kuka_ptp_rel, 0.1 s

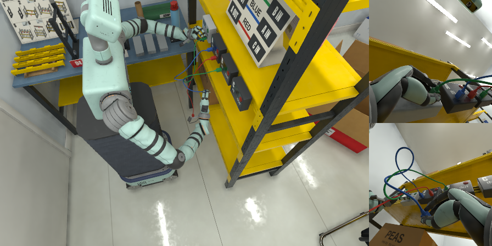R joints 38 36 -63 79 13 69 6, 467 -25 905, 34 94 -5, 13 1 99, 9, tips 12 28 105, 18 49 105, 3 50 106. L joints 37 61 -41 84 6 76 30, 520 218 1066, 34 -94 0, 0 0 -100, 11, tips 13 -27 105, 18 -50 106, 3 -50 106. Torso joints 245. Base. Camera 229 -717 1829, 8 50 -86, 97 -23 -5

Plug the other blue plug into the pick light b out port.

R: GRIP(0.0)
L: GRIP(0.0)
L: SET_thumb({thumb_x 1.9, thumb_y -11.2, thumb_z -9.3})
L: SET_index({index_x 0.1, index_y 8.4, index_z -5.2})
L: SET_middle({middle_x 1.0, middle_y 5.0, middle_z -3.4})
